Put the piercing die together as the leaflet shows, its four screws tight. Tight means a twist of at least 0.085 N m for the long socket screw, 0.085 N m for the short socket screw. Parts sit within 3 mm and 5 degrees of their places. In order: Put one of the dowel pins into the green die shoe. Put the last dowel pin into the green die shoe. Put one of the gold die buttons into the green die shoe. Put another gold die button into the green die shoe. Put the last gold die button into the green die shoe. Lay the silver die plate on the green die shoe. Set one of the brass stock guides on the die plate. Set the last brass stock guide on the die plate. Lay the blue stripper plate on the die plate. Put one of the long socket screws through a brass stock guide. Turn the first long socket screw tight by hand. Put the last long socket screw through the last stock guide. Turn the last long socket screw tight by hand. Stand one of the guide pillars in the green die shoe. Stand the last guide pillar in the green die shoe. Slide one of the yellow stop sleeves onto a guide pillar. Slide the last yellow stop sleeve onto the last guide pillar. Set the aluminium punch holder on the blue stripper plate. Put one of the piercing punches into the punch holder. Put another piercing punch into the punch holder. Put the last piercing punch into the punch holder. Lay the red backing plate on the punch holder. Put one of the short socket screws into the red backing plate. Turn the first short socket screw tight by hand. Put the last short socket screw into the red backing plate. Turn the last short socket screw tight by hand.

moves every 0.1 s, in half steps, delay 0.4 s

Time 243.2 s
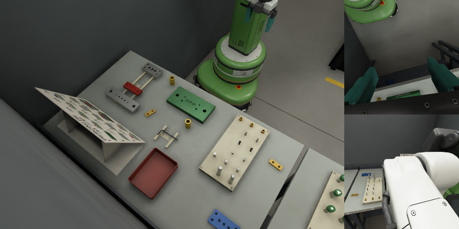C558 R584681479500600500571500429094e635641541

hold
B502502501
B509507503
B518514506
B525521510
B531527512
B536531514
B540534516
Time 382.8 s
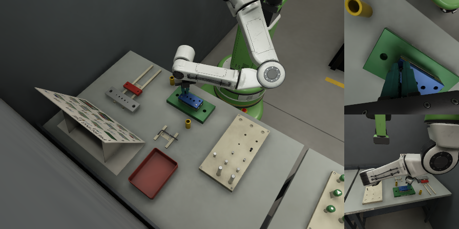C558 R499733429499600500600501500009e576670396

R497500499498608501500
R497500502500608500500
R497500502500610500500e452438478
R497500502501610502500
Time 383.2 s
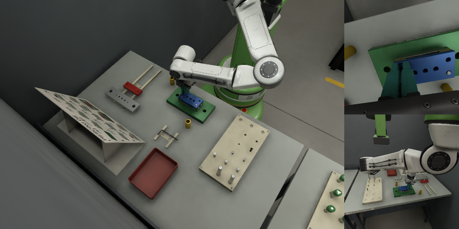C558 R500733429500600500569500428008e569656387

R497500502501608502500e450438486
R498500504501608502500
R496500505501608502500
R496500505501608502500
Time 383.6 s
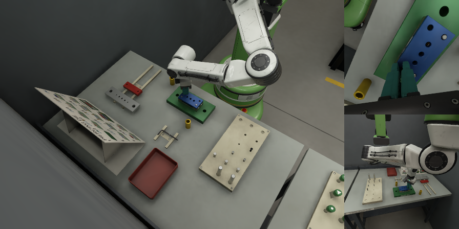C558 R500733428501600500486500401008e557639381

R497500507501610502500e440448501
R499500505501610502500
R499500505502608499500e473480502
R500500507502604499500e502506499
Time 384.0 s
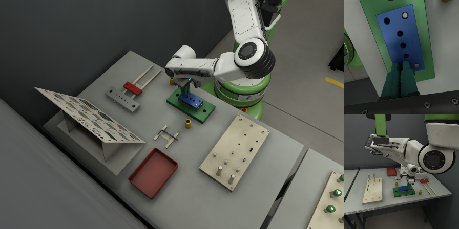C558 R500733428500600500419500441008e546627379

R500500500501474502500e498496501
hold
R502500499500454500500
R500500500
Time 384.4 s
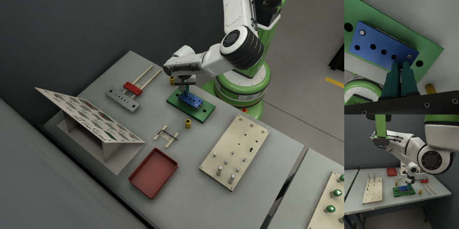C558 R499733428500600499402500517008e540621380

hold
R500500500500504500500e504506500
R500500500500520500500e515514498
R500500500500536500500e511508498
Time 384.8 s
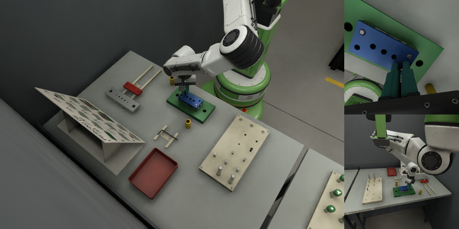C558 R499733428500600500400500497008e539620380

R500500500500542500500
R500500500498542501500
R500500500498538501500e497496499
R502500499500530500500e513512499
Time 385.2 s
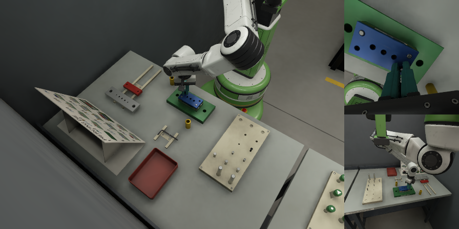C558 R499733428500600500400500506008e541621380

R503500501500516500500
R503500501500506500500
hold
hold
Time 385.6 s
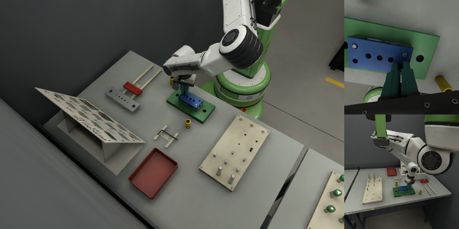C558 R499733428499600499405500532009e539620380

R500500500
hold
hold
hold
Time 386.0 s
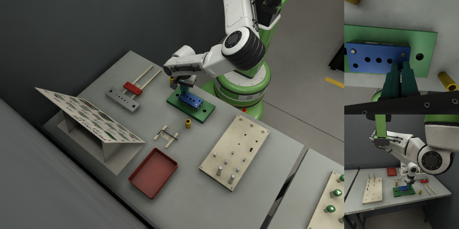C558 R499733428499600499408499539009e540621380

hold
hold
hold
hold
R500500500500500500510
R500500500500500500508
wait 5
Re518518499
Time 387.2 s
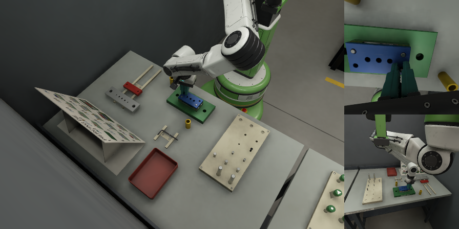C558 R499733428499600500408500539013e540621380

Re538540498
Re553550499
Re559560502
R500498500e558556503
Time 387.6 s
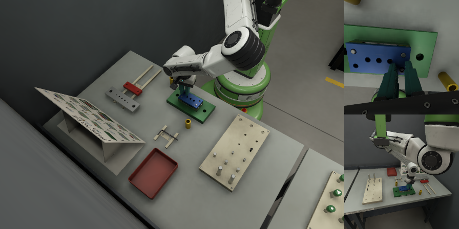C558 R499733428499600500408500539017e541622380

R500484500e545538505
R505472497499496498500e549524503
R521472480500488500500e575524513
R537480461500478500512e602526523
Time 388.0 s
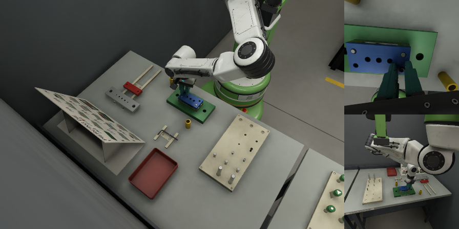C558 R499733428499600500408500539017e550630379

R553490445500470500500e616514531
R560496433500466500500e622516544
R564500429500462500500e619512550
R564500429500462500500e612520559
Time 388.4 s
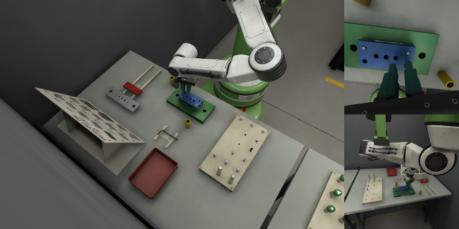C558 R502728425500600500406500533017e562637381

R564500429500464500500e593514558
R564500429500464500500
R564500429499462498500
R566502428499462498500
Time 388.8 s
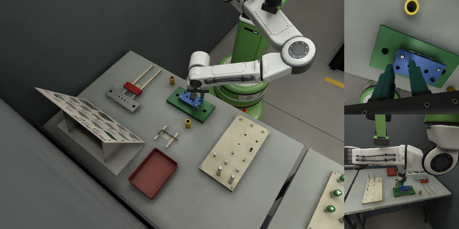C558 R517727409500600500400500504029e594642393

R564502429498462501500
R564500429498464501500
R564500429500464500500
R564500429500464500500
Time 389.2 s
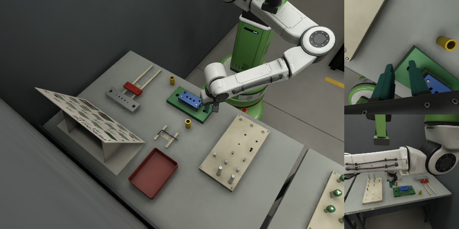C558 R529727396500600500402500480029e605641401

R564500429500462500500
R564500429500462500500
R566502430500464500500e508500509
R564502431499464498500e506498506
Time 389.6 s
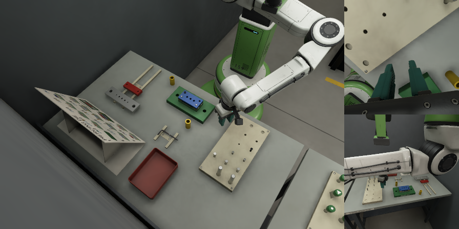C558 R545727378500600500413500451029e615639410

R560506433499468498500e501504502
R553512440500474500500e497510499
R536518460498486501500
R518520480
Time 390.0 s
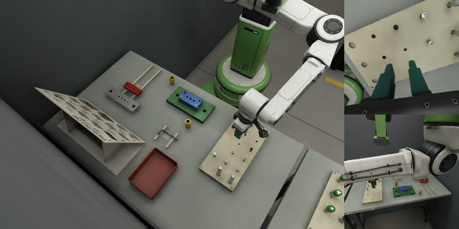C558 R557727365500600500427500432029e618640413

R508514493
R501504497499500498500
R500500500
hold
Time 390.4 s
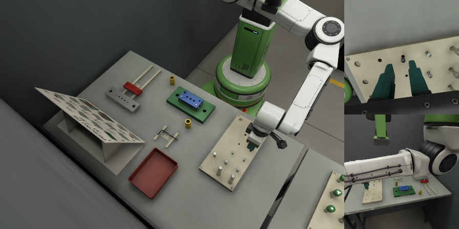C558 R567730354499600500439500421029e617642413

hold
hold
R497510499
R495522499
R495526499
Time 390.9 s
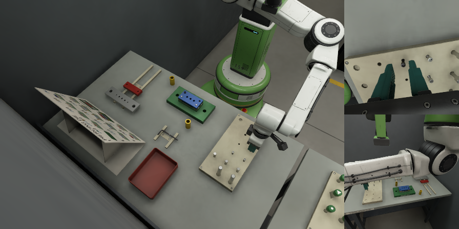C558 R567732353500600499439500421029e617643413

R499522498
R500512500
hold
hold
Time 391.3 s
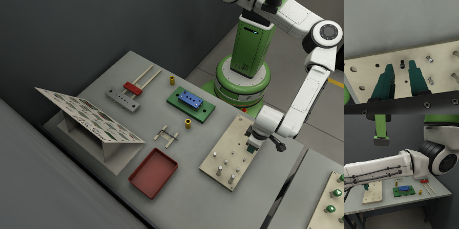C558 R567735353500600500439500421029e616644412

R500500500501500502472
hold
hold
R500498500
hold
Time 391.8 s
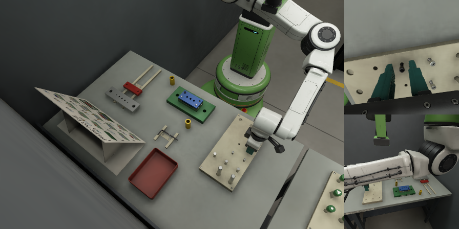C558 R567737353500600499439500421029e615646412

hold
hold
hold
R500496500
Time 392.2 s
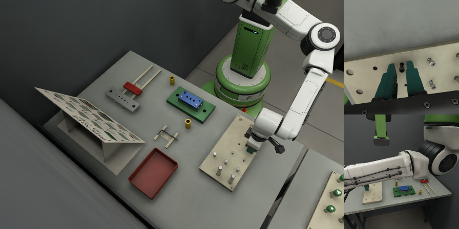C558 R567737353499600500439500421016e615647412

R500480500
R500462500
R499442503
R493430509e513452502
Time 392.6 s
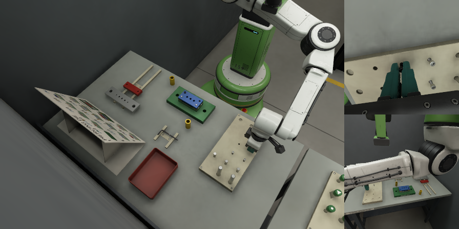C558 R567737353499600500439500421009e615647412

R477434528
R462450549
R445472568502500499500
R434488581
